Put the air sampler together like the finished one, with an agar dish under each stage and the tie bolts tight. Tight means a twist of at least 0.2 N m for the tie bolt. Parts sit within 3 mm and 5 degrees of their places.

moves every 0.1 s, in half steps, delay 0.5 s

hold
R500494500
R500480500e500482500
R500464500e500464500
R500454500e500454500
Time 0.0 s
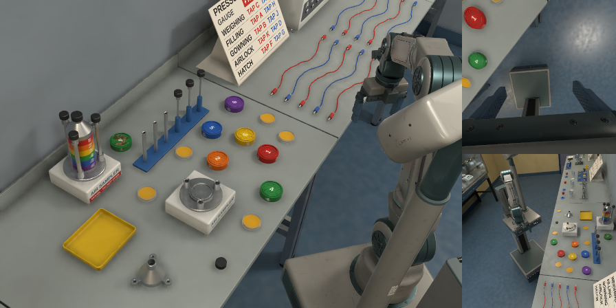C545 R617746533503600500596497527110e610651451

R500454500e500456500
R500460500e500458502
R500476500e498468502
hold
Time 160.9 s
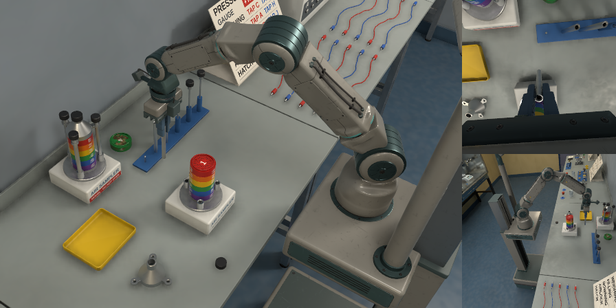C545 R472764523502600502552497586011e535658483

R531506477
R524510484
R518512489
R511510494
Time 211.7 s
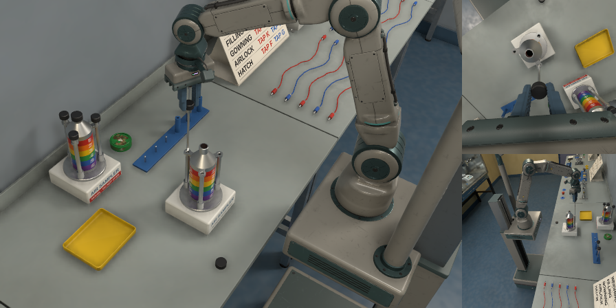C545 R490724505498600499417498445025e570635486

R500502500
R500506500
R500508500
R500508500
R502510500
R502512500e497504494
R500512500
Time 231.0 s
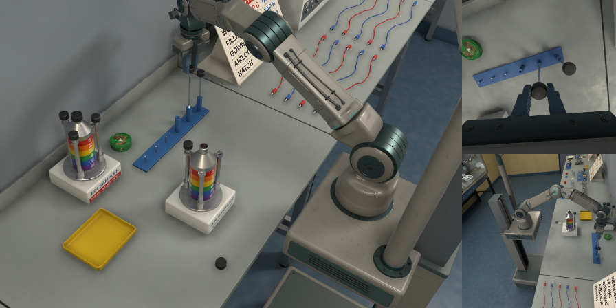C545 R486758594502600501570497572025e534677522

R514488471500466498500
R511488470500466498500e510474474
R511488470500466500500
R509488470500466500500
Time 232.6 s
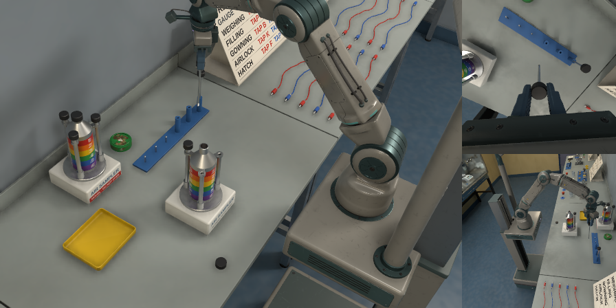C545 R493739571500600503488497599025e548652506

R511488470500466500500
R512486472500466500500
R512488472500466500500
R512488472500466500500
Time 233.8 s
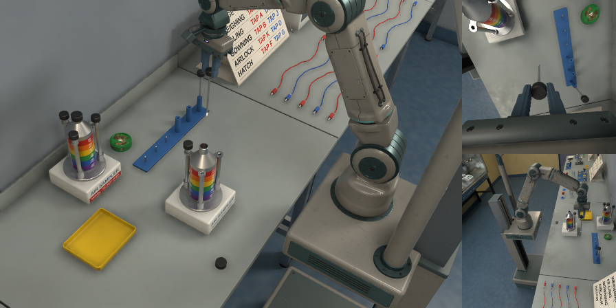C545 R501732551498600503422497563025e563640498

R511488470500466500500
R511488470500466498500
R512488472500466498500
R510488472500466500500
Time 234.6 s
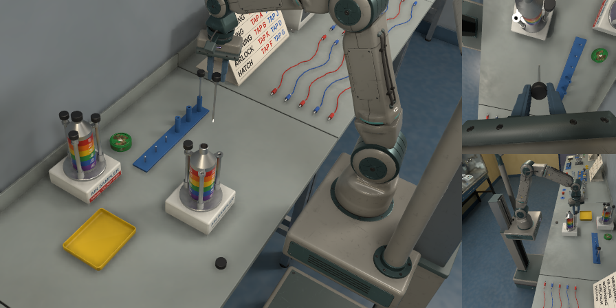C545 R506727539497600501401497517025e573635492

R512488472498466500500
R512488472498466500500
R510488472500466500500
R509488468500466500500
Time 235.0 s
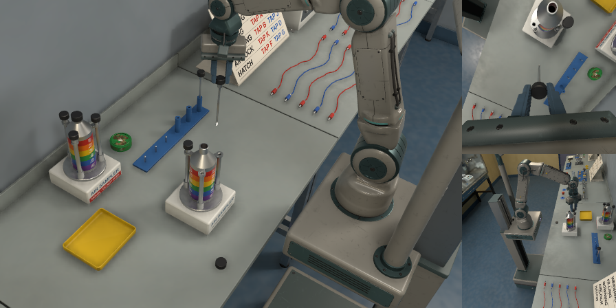C545 R509724532497600501400497491025e577633489

R506490465500466500500
R502494461500468500500
R497498456500470500500
R496500454500472500500
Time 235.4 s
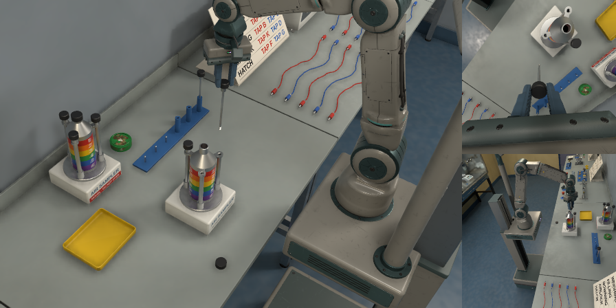C545 R512722526497600499406497466025e582631486

R497500456500476500500
R495498460500478500500
R496502466500480500500
R495504472498484500500
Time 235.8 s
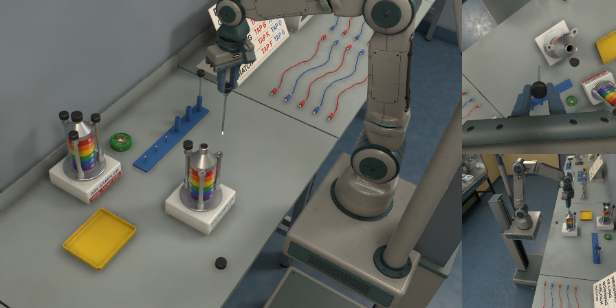C545 R513720519497600499417497444025e586630483

R496508478498488500500
R497510484500492500500
R499512492
R500510498500498500500
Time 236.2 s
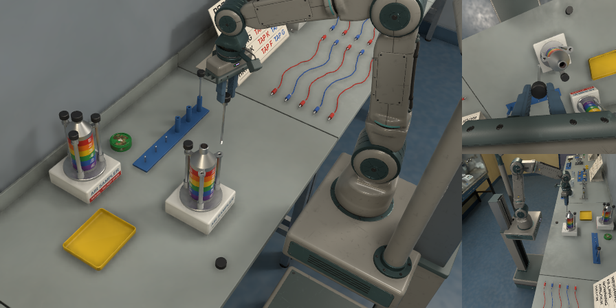C545 R513720510497600499429497429025e589629481

R500506500
hold
hold
R502500500
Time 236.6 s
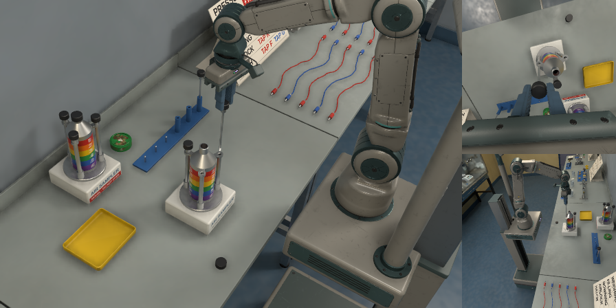C545 R512722505498600498436497423025e589629480

R502502502
R502504502
R502506500
R500506500
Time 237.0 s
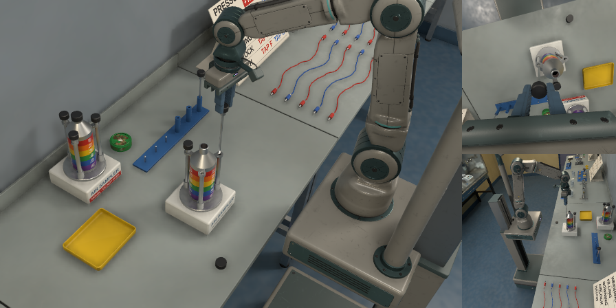C545 R512723505498600498437497422025e588629480

R500506500
R500510500
R500512500
R500512500
R500512500
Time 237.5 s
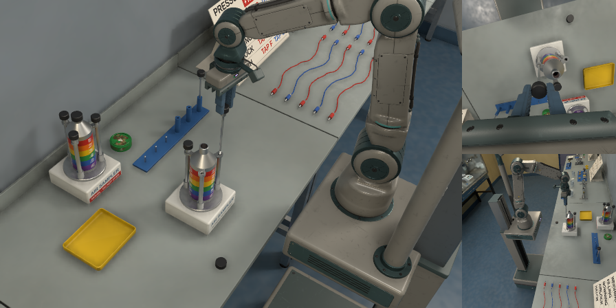C545 R512724505498600498437497422025e588629480

R500512500
R500512502
hold
hold
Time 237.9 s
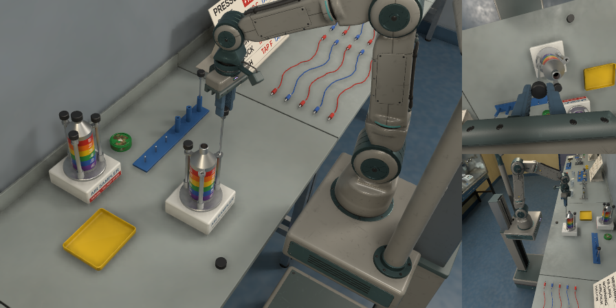C545 R512726505498600498437497422025e587629481

hold
R500506498
R500512498
R500520500
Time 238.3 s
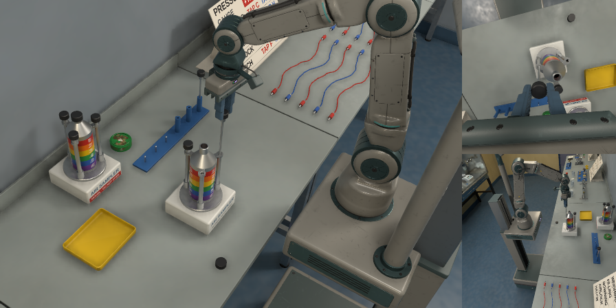C545 R512729505498600498437497422025e586630481

R500528500
R500532500
R500530500
R502530498
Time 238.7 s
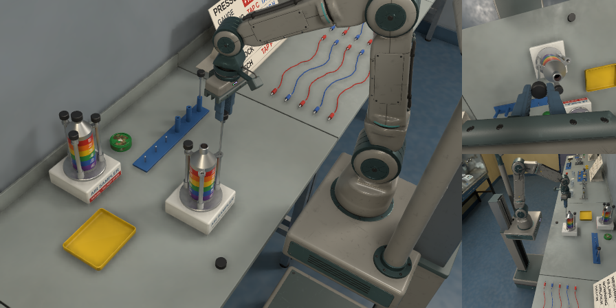C545 R512730505498600498437497422025e586630481

R500532498
R498532500
R500532500
R500532500
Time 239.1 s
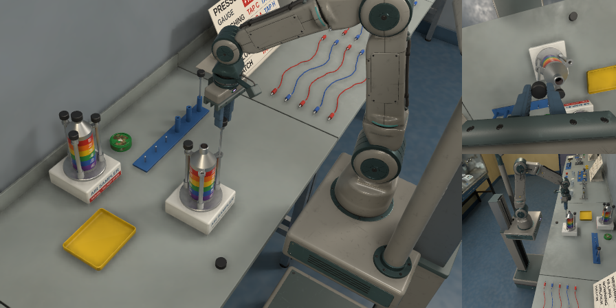C545 R512736505498600498437497422025e583630482

R500530500
R500530502
R500532502
R502532500
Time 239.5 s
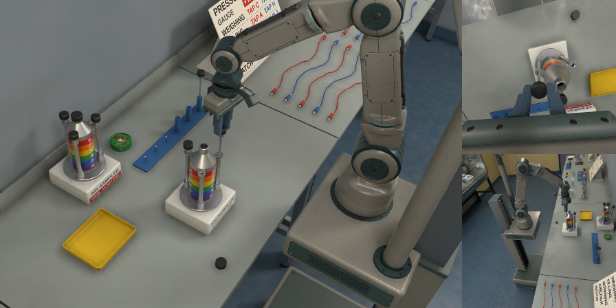C545 R512743505498600498437497422025e580631484

R502530500
R500526500
R500520500
R500514500
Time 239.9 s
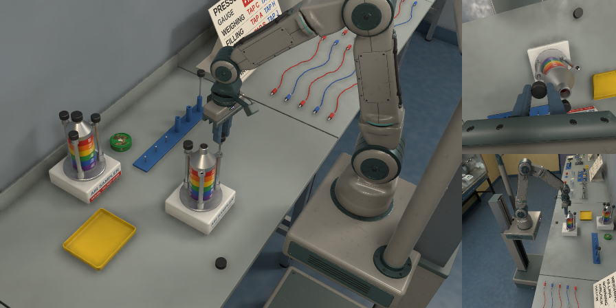C545 R512749505498600498437497422025e576633485

R502510500
R500506500
R500506500
R500504500
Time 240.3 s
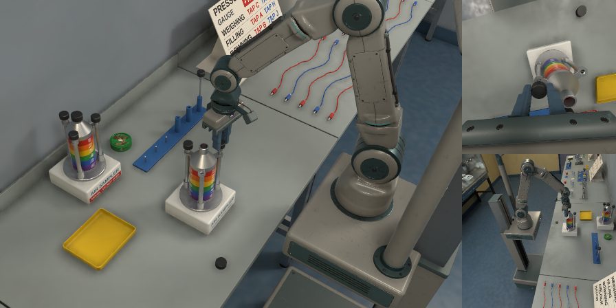C545 R512756505498600498437497422025e572634487

R500504500
hold
hold
R500504500500520500500
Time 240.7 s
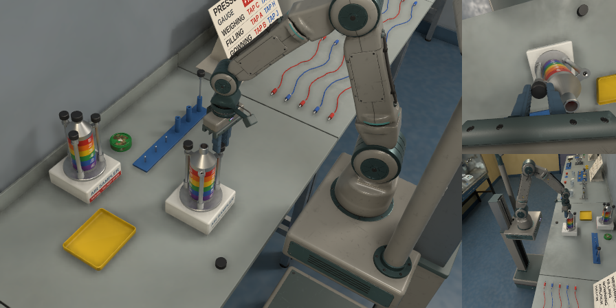C545 R512758505498600498437497422025e570635487

R498504500500542500500
R500504500500566500500e491502483
R500504500500584500500
R500504500500594500500
R500504500500596500500
R500504500500596500500
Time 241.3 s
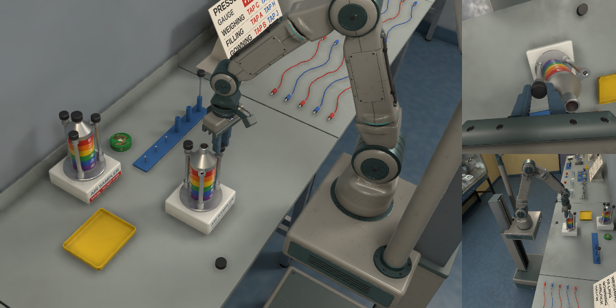C545 R512758505498600498433497426025e570635487

R500504500500596500500
R500504500500596500500
R500504500500598500500
R502504500500596500500
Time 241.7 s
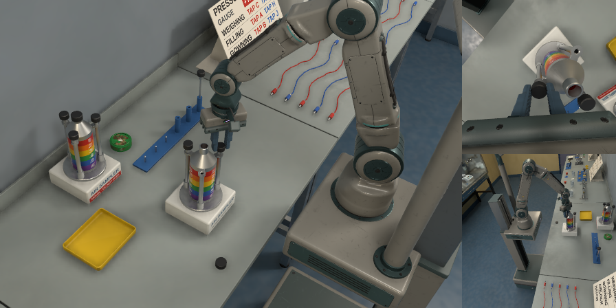C545 R511758504497600500404497473025e569635484

R502504500500596500500
R502504500500596498500e488504478
R502504500500596500500
R502502500500596500500
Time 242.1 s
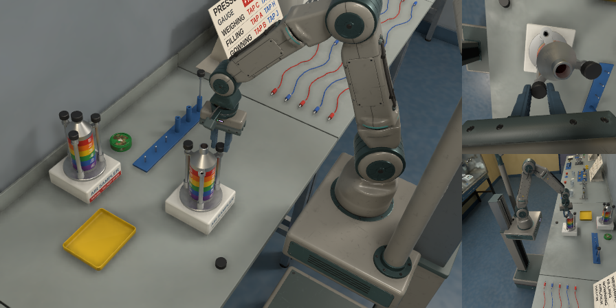C545 R510758504497600502409497541025e568635481

R502502500498596500500
R502502498498596500500
R502502498500596498500
R502502498498596498500e488506474
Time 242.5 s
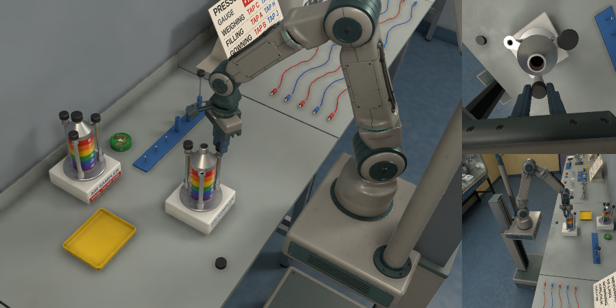C545 R510758505499600503457497590025e567635478

R502502498498596500500
R502502498500596500500
R502502498500596500500
R502502498500596500500
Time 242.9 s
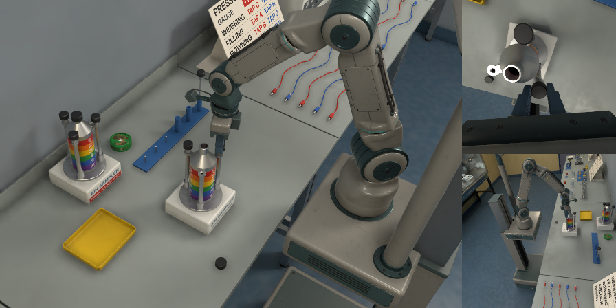C545 R509758506501600503525497597025e565636474

R501502496500594500500
R501502496498594500500e484512466
R501502496498596500500
R501502496500596500500
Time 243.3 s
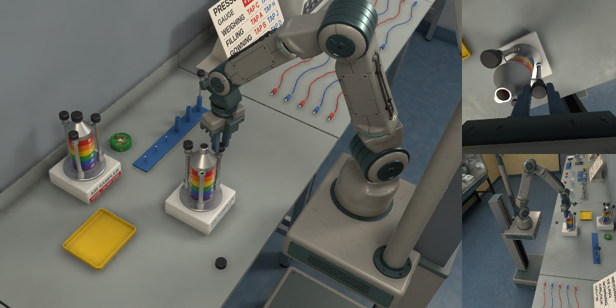C545 R510758507502600501582497558025e563637469

R499502496500596500500
R499502496500596500500
R499502496500596500500
R499502496500594500500
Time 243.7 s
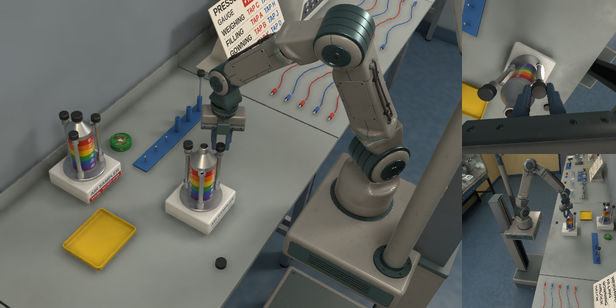C545 R511758507503600499600497492025e561639463

R500502498500594500500
R500502498500596500500e474532454
R498502498500596500500
R498502498500596500500
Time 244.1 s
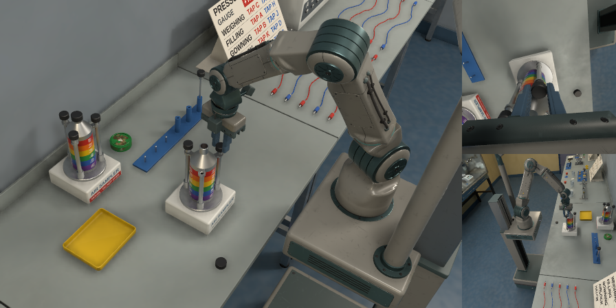C545 R512758507501600498571497429025e557642456

R498502498500592500500
R498502498500576500500
R498502498500554500500
R498502500500530500500
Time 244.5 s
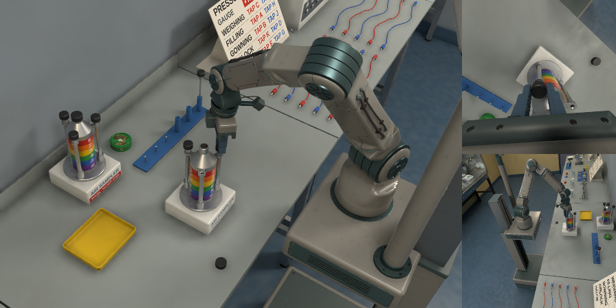C545 R513758506500600497509497400025e553647447

hold
hold
R498502500500500500515
R498502500500500500510
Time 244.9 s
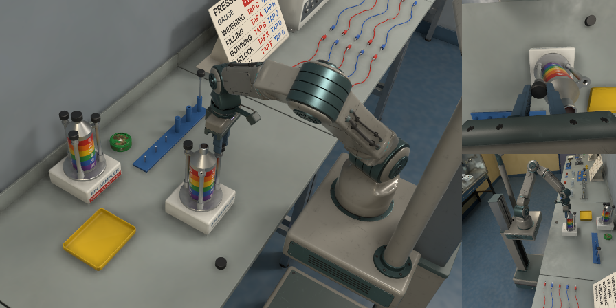C545 R512758505498600498448497415025e549654440

hold
hold
hold
hold
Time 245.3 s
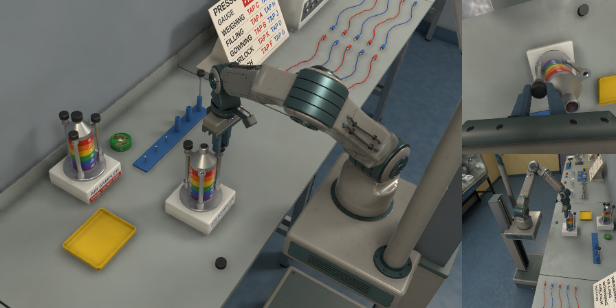C545 R512758505498600498437497423025e548655438

R502490500
R502480500
R502468500
R502460500
R501450506500496500500
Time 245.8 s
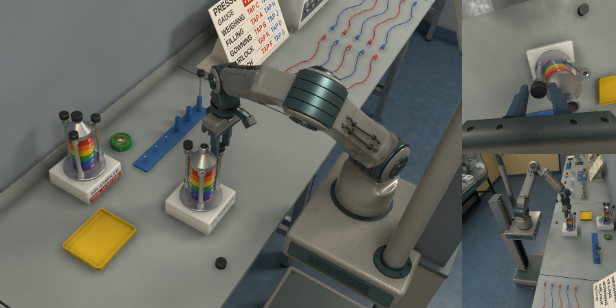C545 R512758505498600498437497423035e548656438

R500448512500488500500
R498464523500478500500
R497484531500470500504
R494496535500466500500
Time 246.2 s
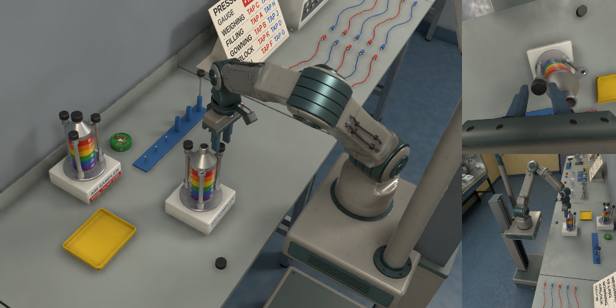C545 R512754505498600498437497423035e550654438

R494500537500466500497
R494500537500466500500
R496500535500466500500
R496500535500466500500
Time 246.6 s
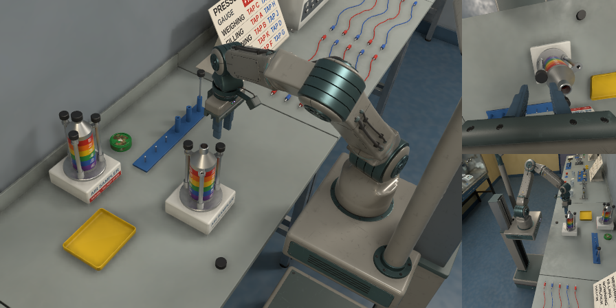C545 R512745507498600498444497417035e554650440

R496500537500466500500
R494500537500466500500
R494500537500464500504
R496500537500464500500
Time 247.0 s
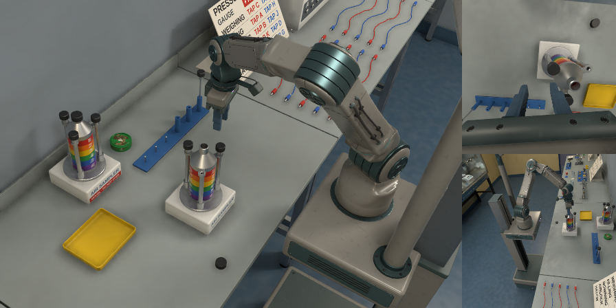C545 R511744515499600498466497406036e552648448

R496500537500466502500
R496504539500466502500
R494506539500466500500
R492506540500468500500
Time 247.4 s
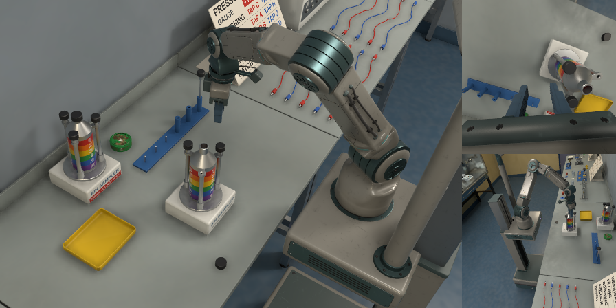C545 R510744523499600497491497400036e550647456

R492506540500468500503e483510531
R494506539500466500500
R494506539500466500495
R494506539500466500500
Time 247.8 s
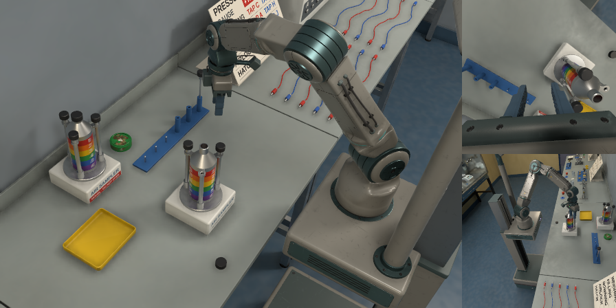C545 R509745532500600497517497402040e549646464

R494506539500466500500
R494506539500468502500
R495506541500468502500
R495506541500466500500
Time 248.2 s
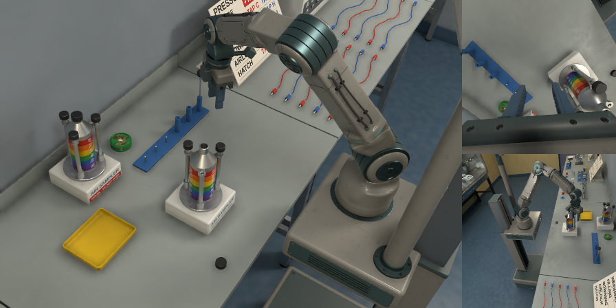C545 R508746540501600497541497409043e545648471

R493506542500466500504
R492508540500466500500
R494508539500468500500
R494506539500468500500
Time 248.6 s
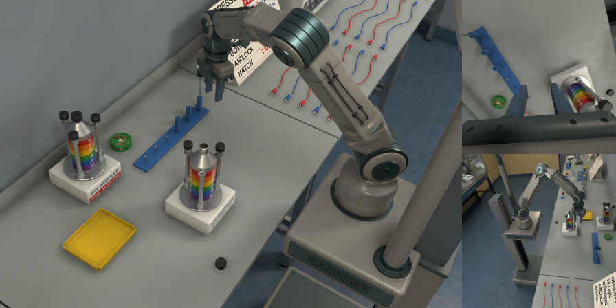C545 R506748549501600497562497422038e543650479

R494506539500466502500
R494506539500466502500
R495506541502466500500
R492506540502466500503
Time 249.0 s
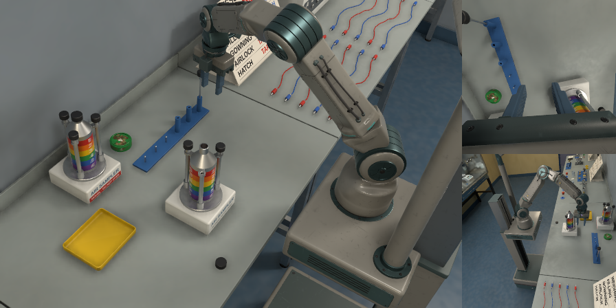C545 R504749558502600497580497440042e541652487

R492506540500468500500
R495506541500468500497
R495506541500466500500e493522534
R492506540500466502500
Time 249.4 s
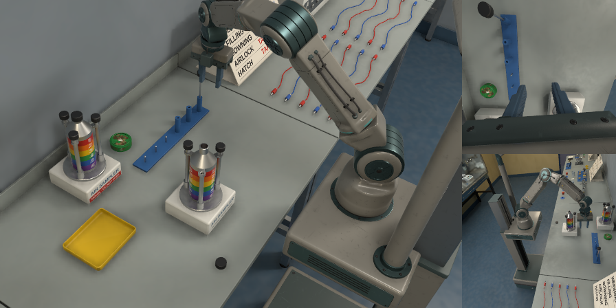C545 R503750567502600498592497461042e540655495

R492506540500466502500
R494506539500466500500
R494506539500468500500
R492508540500468500500
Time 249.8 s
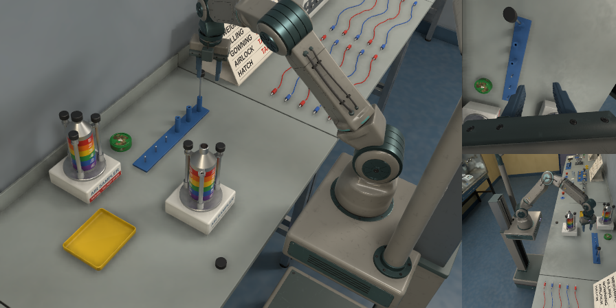C545 R501752576503600499599497485040e539659502

R492506540500466500504
R494506539500466500500
R497506541500466502497
R496508539500466502500
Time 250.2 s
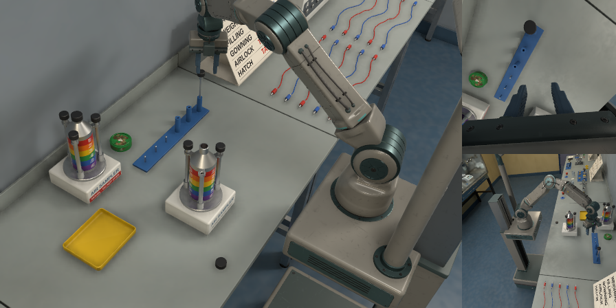C545 R499753584503600499599497511040e539663510

R494506539500468500500
R492506538500468500500
R494508537502470500500
R496510535502472500500
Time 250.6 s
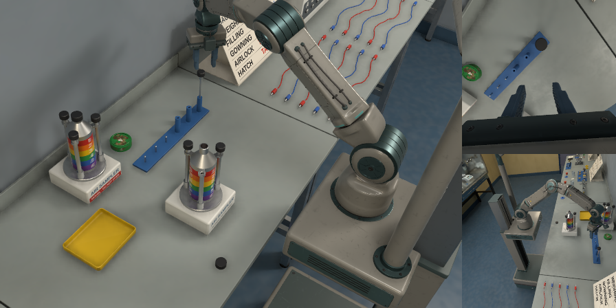C545 R497754593503600500594497535044e539669518

R495516529500476500500
R495528521500482500504
R498538512500490500500
R499538504500496502497
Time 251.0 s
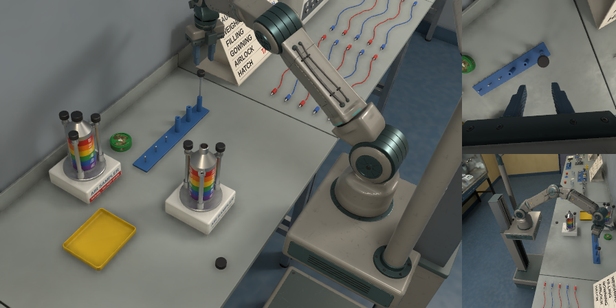C545 R496756601503600500582497557041e540675526

R498534500
R500528498500500500500
R500522500
R500518500
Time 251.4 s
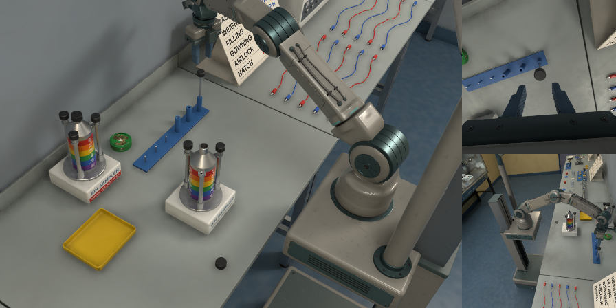C545 R495760607503600501571497570045e540682532

R502514500
R500508500
hold
hold
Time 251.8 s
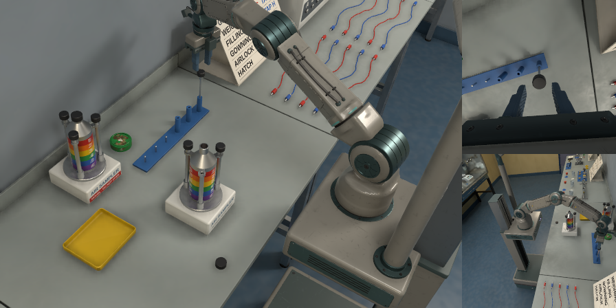C545 R495767607502600501570497572042e539685534

R502500500
hold
R500500500500500500497
R500506500
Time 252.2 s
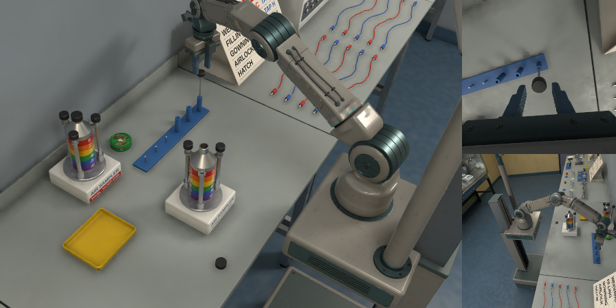C545 R495770607502600501570497572042e539686534

R500514500
R500516502
R500514502500500500496
R500512500
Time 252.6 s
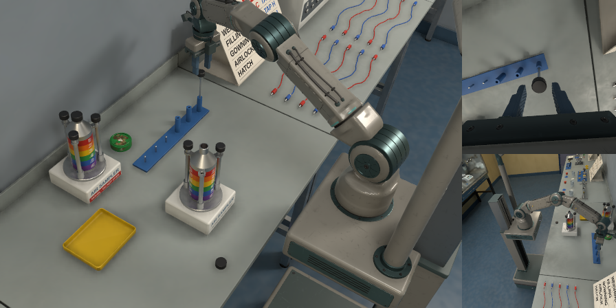C545 R495770607502600501570497572042e539686534

R500510500
R500506500
hold
hold
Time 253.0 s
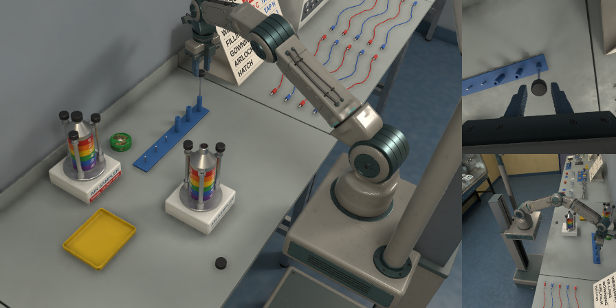C545 R495773608503600501570497572035e539687534

R500500500500500500465
R500500500
hold
hold
